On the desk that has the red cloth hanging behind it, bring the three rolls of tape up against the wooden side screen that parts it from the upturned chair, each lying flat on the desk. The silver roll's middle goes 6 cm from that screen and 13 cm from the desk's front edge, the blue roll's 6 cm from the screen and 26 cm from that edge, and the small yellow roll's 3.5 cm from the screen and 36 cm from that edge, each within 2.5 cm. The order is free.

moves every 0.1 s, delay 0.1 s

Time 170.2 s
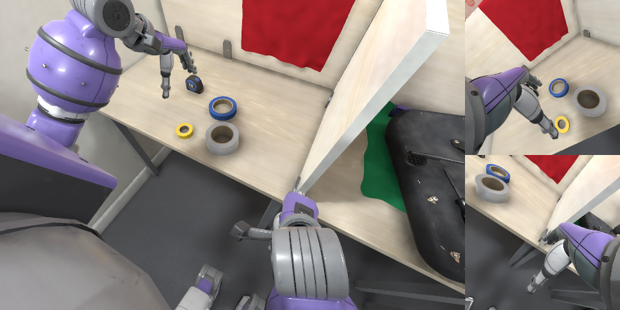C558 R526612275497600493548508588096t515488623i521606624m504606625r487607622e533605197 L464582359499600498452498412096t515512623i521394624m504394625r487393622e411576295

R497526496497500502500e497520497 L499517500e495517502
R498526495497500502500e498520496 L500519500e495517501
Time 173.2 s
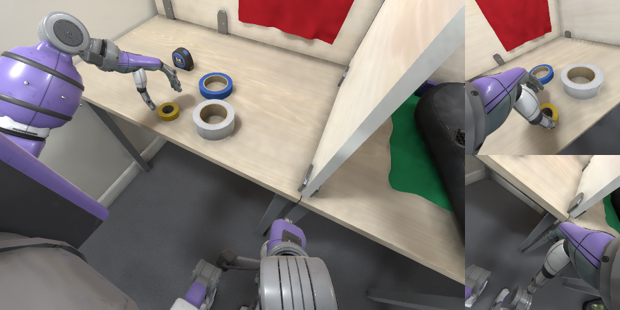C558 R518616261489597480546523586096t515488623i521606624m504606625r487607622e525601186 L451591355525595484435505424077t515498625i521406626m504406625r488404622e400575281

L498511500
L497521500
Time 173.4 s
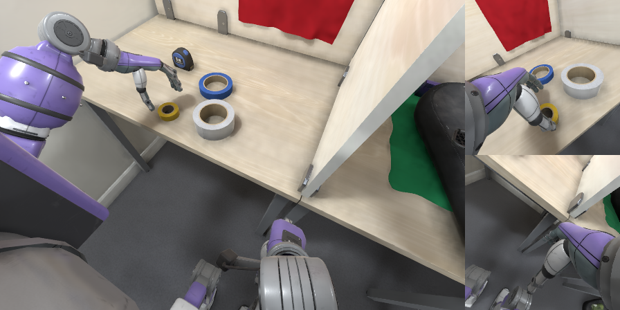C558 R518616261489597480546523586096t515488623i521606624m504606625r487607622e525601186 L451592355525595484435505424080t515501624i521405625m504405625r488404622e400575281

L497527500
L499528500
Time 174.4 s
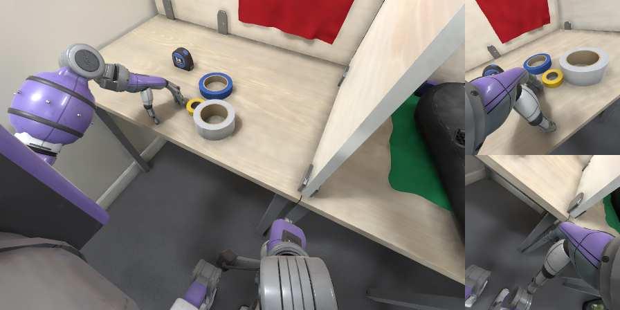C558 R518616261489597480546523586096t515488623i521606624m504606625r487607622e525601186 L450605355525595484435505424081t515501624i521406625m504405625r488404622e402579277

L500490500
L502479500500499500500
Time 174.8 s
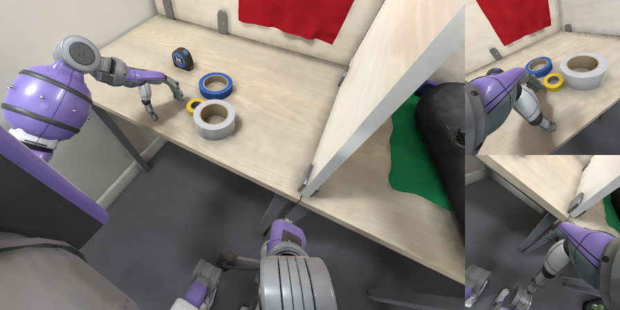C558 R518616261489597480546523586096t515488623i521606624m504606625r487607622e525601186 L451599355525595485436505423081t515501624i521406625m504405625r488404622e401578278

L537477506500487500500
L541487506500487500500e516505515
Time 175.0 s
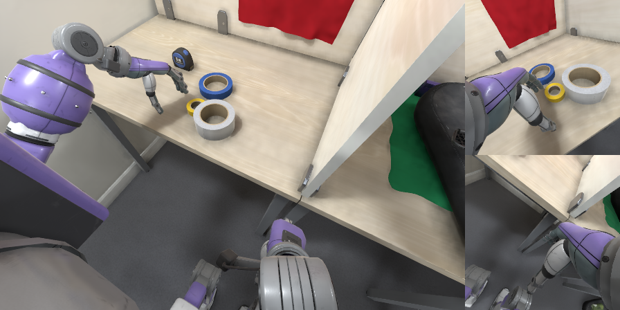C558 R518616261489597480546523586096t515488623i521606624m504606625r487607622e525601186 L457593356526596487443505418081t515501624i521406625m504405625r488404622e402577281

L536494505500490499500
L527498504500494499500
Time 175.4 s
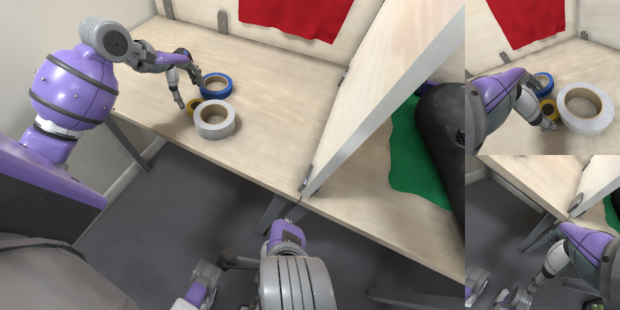C558 R518617261489597480546523586096t515488623i521606624m504606625r487607622e525601186 L470591358528595490453504412081t515501624i521406625m504405625r488404622e407579286

hold
L500501499
L500503500500499500500
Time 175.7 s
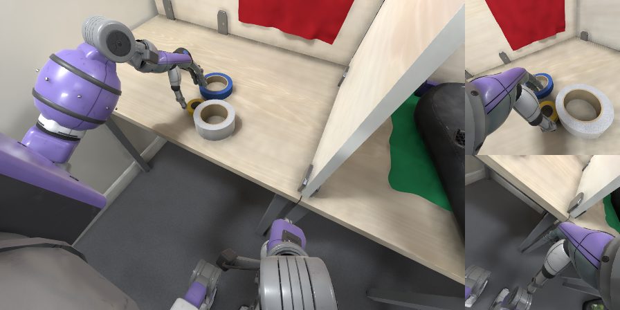C558 R518617261489597480546523586096t515488623i521606624m504606625r487607622e525601185 L471591359528595490453505412081t515501624i521406625m504405625r488404622e408579287

L502511501500495500500
L504520503500492500500
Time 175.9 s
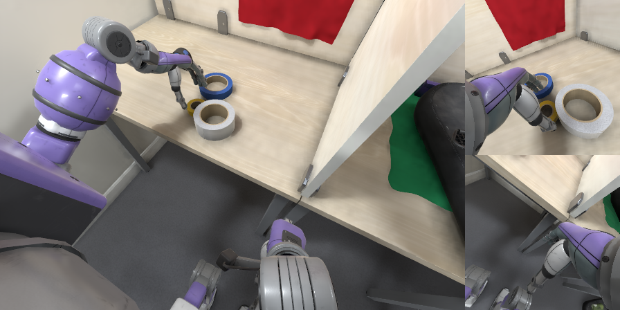C558 R518617261489597480546523586096t515488623i521606624m504606625r487607622e525601185 L471591358528595490453505412081t515501624i521406625m504405625r488404622e408579286

L504526503500493500500
L502527502500495500500
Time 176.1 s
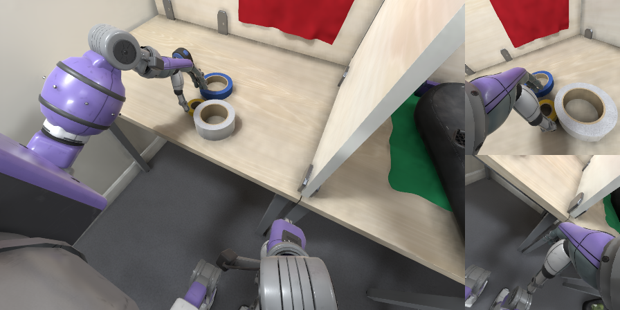C558 R518617261489597480546523586096t515488623i521606624m504606625r487607622e525601186 L472595359529595492459505409081t515501624i521406625m504405625r488404622e409581285

L501523500
L501516500
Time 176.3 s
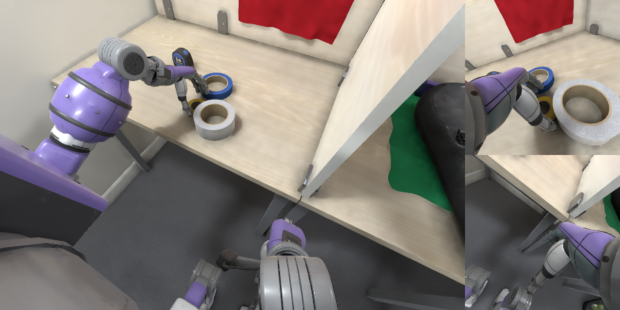C558 R518617261489597480546523586096t515488623i521606624m504606625r487607622e525601185 L472601360529595493462504407081t515501624i521406625m504405625r488404622e410583283

L500508500
hold
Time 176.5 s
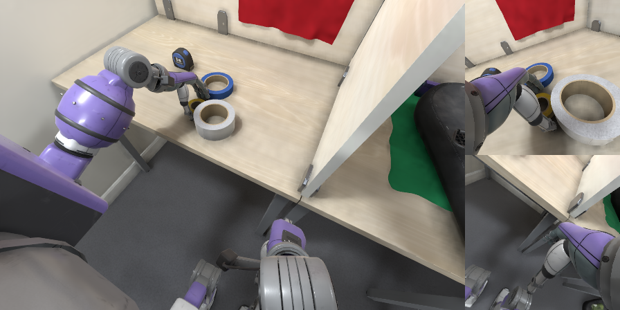C558 R518617261489597480546523586096t515488623i521606624m504606625r487607622e525601186 L472604360529595493463505407081t515501624i521406625m504405625r488404622e411584281

hold
L500501500t500497500i500504500m500503500r500503500
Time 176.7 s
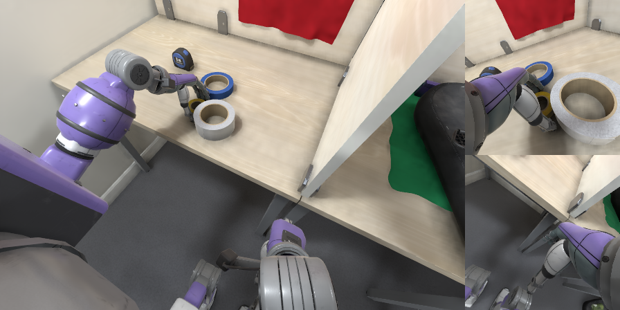C558 R518617261489597480546523586096t515488623i521606624m504606625r487607622e525601186 L472605360529595493463505407081t515501624i521406625m504405625r488404622e411585281

Lt500492500i500509500m500508500r500509500
Lt500488500i500513500m500512500r500512500
Lt500488500i500513500m500512500r500513500
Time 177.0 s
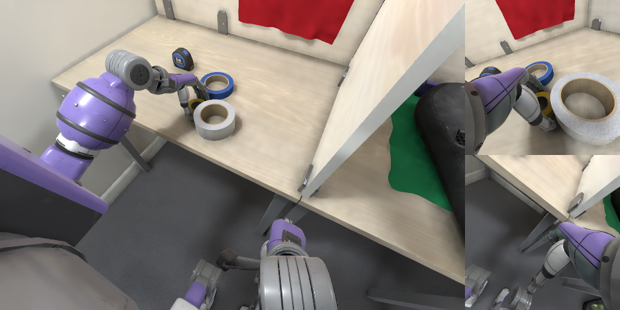C558 R518617261489597480546523586096t515488623i521606624m504606625r487607622e525601186 L472605360529595493463505407074t515498624i521410625m504408625r488406621e411585281

L500502500t500489500i500511500m500512500r500512500
Lt500496500i500505500m500501500r500511500
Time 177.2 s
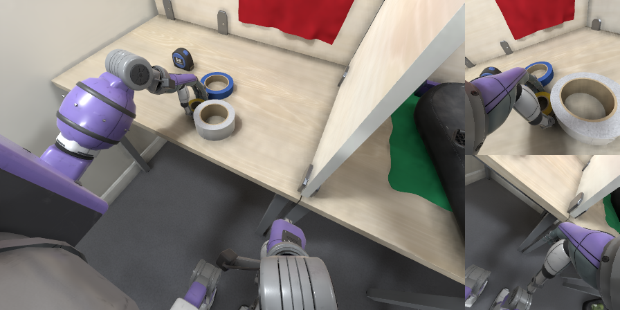C558 R518617261489597480546523586096t515488623i521606624m504606625r487607622e525601186 L472605360529595493463505407061t515492625i521417625m504415625r488412621e411585281

L500502499i500501500m500500499r499506500
Lt500486499i500505499m500502499r499502501
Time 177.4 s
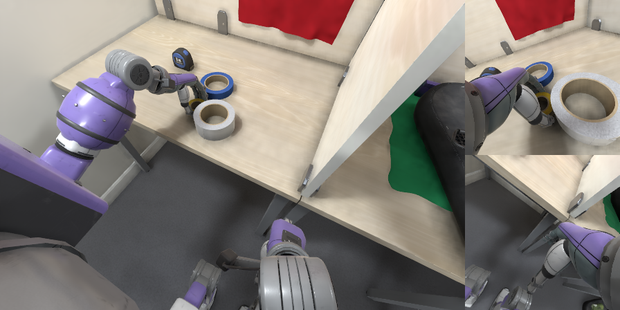C558 R518617261489597480546523586096t515488623i521606624m504606625r487607622e525601186 L472605360529595494463505407055t515490625i521421625m504419626r488420621e411585281

Lt501478497i499510499m500506499r499500501
Lt501478497i499512499m500507499
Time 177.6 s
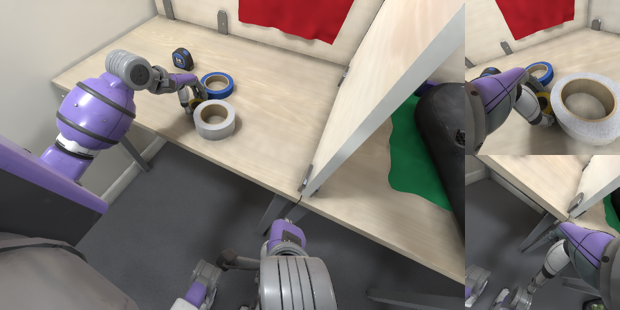C558 R518617261489597480546523586096t515488623i521606624m504606625r487607622e525601186 L472605360529595494463505407055t515490625i521421625m504418625r488421621e411585281

Lt501478496i499514498m500510498r500503500
Li500515498
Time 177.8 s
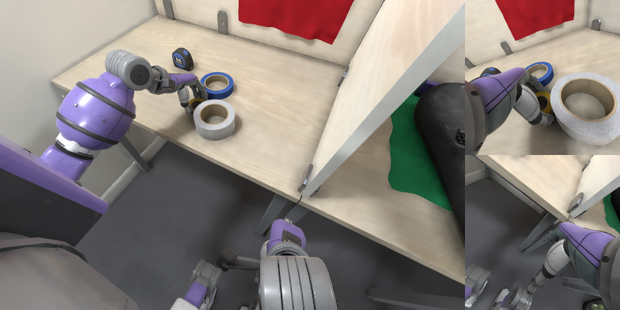C558 R518617261489597480546523586096t515488623i521606624m504606625r487607622e525601186 L472605360529595494463505407053t515487624i521421625m504417625r488421622e411585281

L500501500
L499492501m501510499
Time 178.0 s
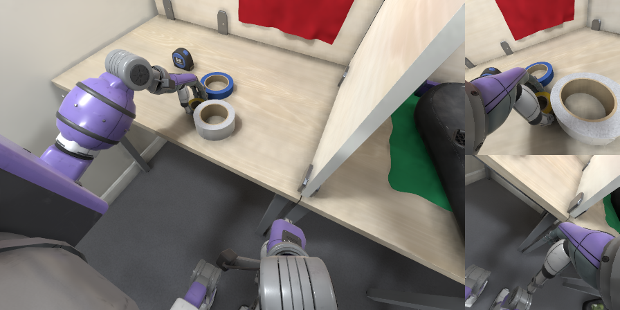C558 R518617261489597480546523586096t515488623i521606624m504606625r487607622e525601186 L472605360529595494463505407053t515487624i521421625m503418625r488421622e411585281

L498480502
L500465503
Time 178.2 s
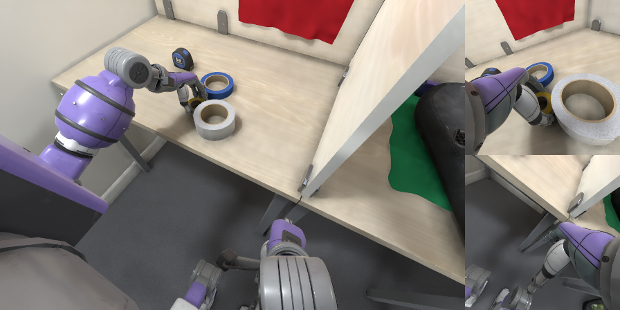C558 R518617261489597480546523586096t515488623i521606624m504606625r487607622e525601185 L472604360529595493463505407053t515488624i521422625m504418625r488422622e411584281

L507457504
L526465505500501500500
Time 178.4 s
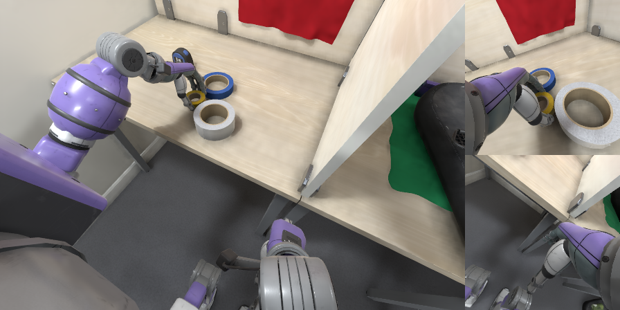C558 R518616261489597480546523586096t515488623i521606624m504606625r487607622e525601185 L472595360529595493463505407053t515488624i521422626m504419626r488423622e410582284

L544478506500502500500
L556490507500504500500
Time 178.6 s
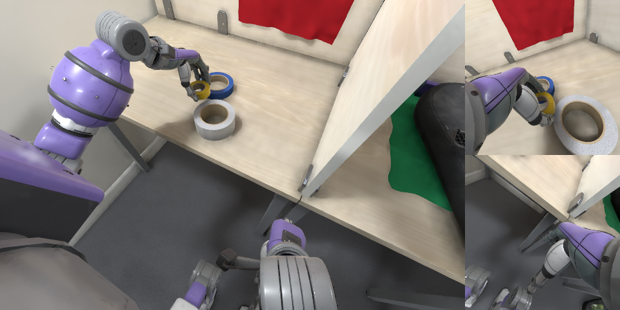C558 R518616261489597480546523586096t515488623i521606624m504606625r487607622e525601186 L479589362529595493462505408053t515488624i521422626m504419626r488423622e412580290

L557496507500505500500
L558500507500506500500
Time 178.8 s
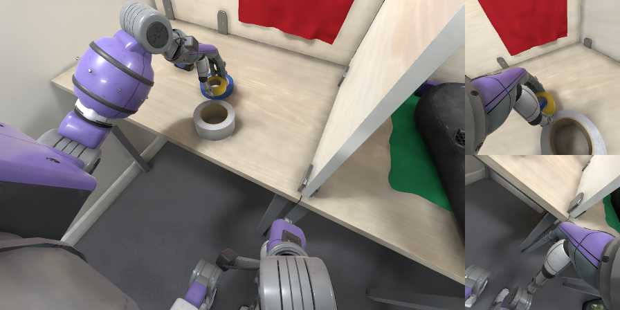C558 R518617261489597480546523586096t515488623i521606624m504606625r487607622e525601185 L487587363529595492460504408053t515488624i521422626m504419626r488423622e419579296

L557503507500505500500
L559505507501505499500
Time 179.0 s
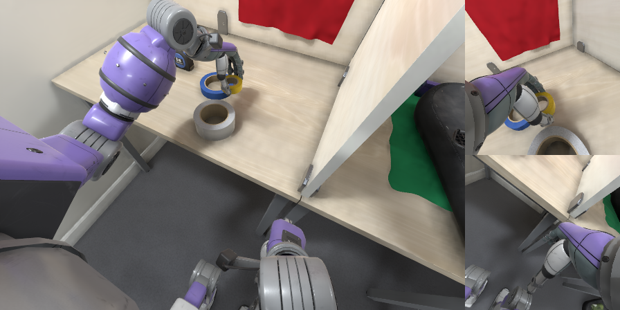C558 R518617261489597480546523586096t515488623i521606624m504606625r487607622e525601186 L502587364528596490455504411053t516488624i522422626m504419626r488423622e428579302

L559506507501506499500
L558507507501506499500
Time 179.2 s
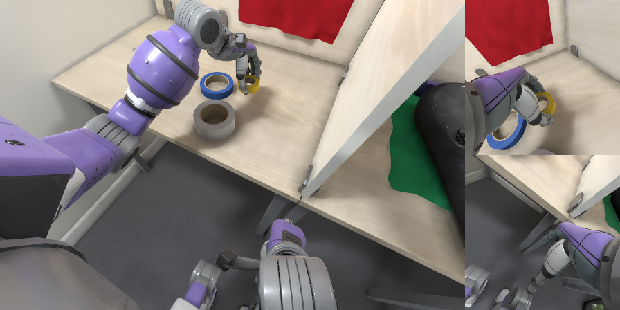C558 R518617261489597480546523586096t515488623i521606624m504606625r487607622e525601185 L514588366528595489452504412053t516488624i522422626m504419626r488423622e437579305

L559509507500506500500
L559512506501505500500
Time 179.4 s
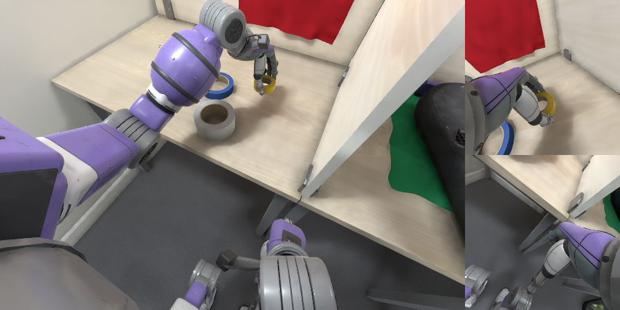C558 R518616261489597480546523586096t515488623i521606624m504606625r487607622e525601185 L526590367527595488448504414052t516488624i522422626m504419626r488423622e447578308

L558513506501505499500
L556513506501505499500
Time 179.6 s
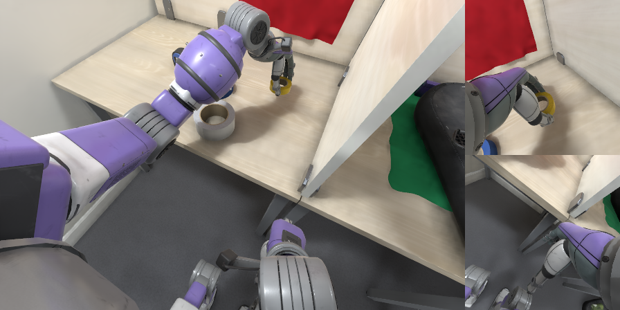C558 R518617261489597480546523586096t515488623i521606624m504606625r487607622e525601185 L535591368527596487446504416052t516488624i522422626m504419626r488423622e457576310

L555513507500504499500
L552514506
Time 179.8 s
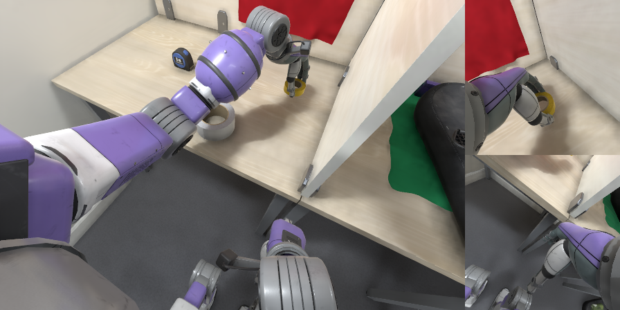C558 R518616261489597480546523586096t515488623i521606624m504606625r487607622e525601185 L550595370526595486442504419052t516488624i522422626m504419626r488423622e466573311

L545515506501501500500
L537513505
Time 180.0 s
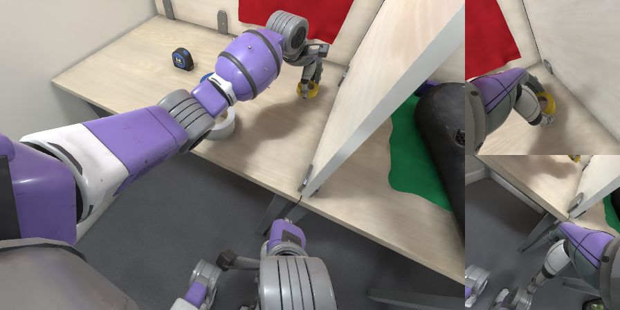C558 R518617261489597480546523586096t515488623i521606624m504606625r487607622e525601185 L560597371526595485441504419052t516488624i522422626m504419626r488423622e475569311

L525510504
L513507502
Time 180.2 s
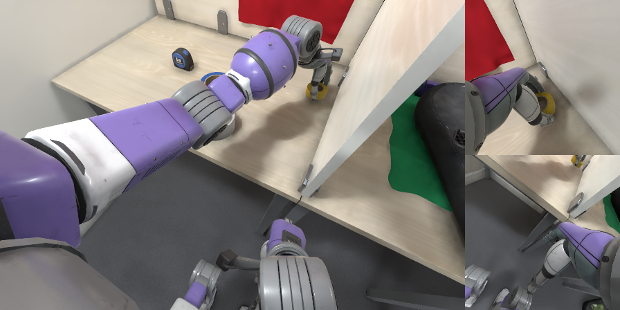C558 R518617261489597480546523586096t515488623i521606624m504606625r487607622e525601185 L567600372526596486440504420052t516488624i522422626m504419626r488423622e483564311

hold
L501501500
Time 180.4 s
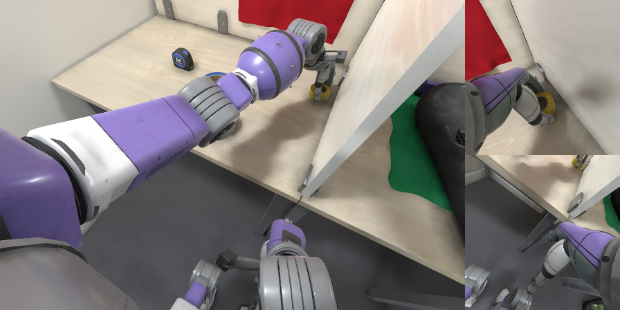C558 R518617261489597480546523586096t515488623i521606624m504606625r487607622e525601185 L569601373526596486441504420052t516488624i522422626m504419626r488423622e487562310

hold
L501501500
L504506498
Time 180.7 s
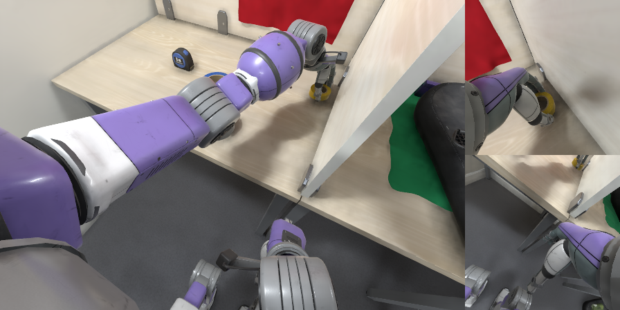C558 R518617261489597480546523586096t515488623i521606624m504606625r487607622e525601185 L569601373526596486441505420052t516488624i522422626m504419626r488423622e487562310

L508511496
L508512496
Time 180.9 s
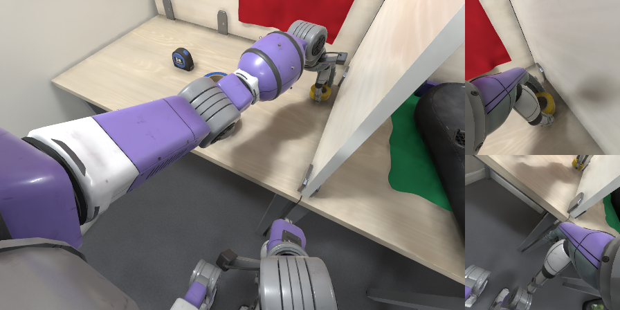C558 R518617261489597480546523586096t515488623i521606624m504606625r487607622e525601185 L570601373526596486441505420052t516488624i522422626m504419626r488423622e487562310

L505509498
L501505499
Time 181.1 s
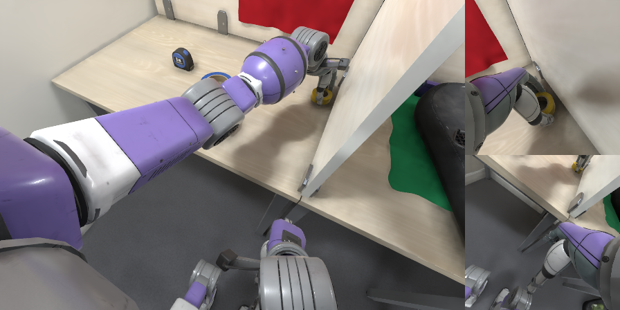C558 R518617261489597480546523586096t515488623i521606624m504606625r487607622e525601185 L571604372526596486441504420052t516488624i522422626m504419626r488423622e489562309

L500503499
hold
